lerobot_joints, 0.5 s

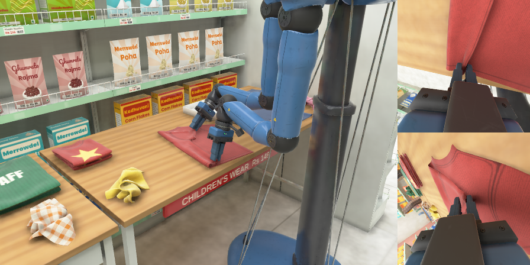R joints 47 -7 98 45 -87 4, 415 -345 830, 56 44 -71, -56 -44 -71, 17. L joints -58 -3 104 -17 -104 2, 305 -26 830, 21 20 -96, -76 -58 -29, 12. Torso joints 721. Base. Camera 295 1164 1454, 6 -92 -40, -100 -6 -1
{"right_j1.pos": 47.0, "right_j2.pos": -7.2, "right_j3.pos": 98.1, "right_j4.pos": 44.7, "right_j5.pos": -87.1, "right_j6.pos": 4.2, "right_grip.pos": 18, "left_j1.pos": -58.2, "left_j2.pos": -2.9, "left_j3.pos": 103.6, "left_j4.pos": -17.1, "left_j5.pos": -103.6, "left_j6.pos": 2.5, "left_grip.pos": 13, "t1.pos": 721.4, "forward.pos": 0.0, "left.pos": 0.0, "turn_left.pos": 0.0}

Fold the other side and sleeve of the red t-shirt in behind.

{"right_j1.pos": 48.5, "right_j2.pos": -7.6, "right_j3.pos": 102.2, "right_j4.pos": 41.0, "right_j5.pos": -91.3, "right_j6.pos": 5.7, "right_grip.pos": 27, "left_j1.pos": -57.4, "left_j2.pos": -4.0, "left_j3.pos": 106.3, "left_j4.pos": -9.6, "left_j5.pos": -103.1, "left_j6.pos": 3.3, "left_grip.pos": 27, "t1.pos": 721.4, "forward.pos": 0.1, "left.pos": 0.1, "turn_left.pos": 0.0}
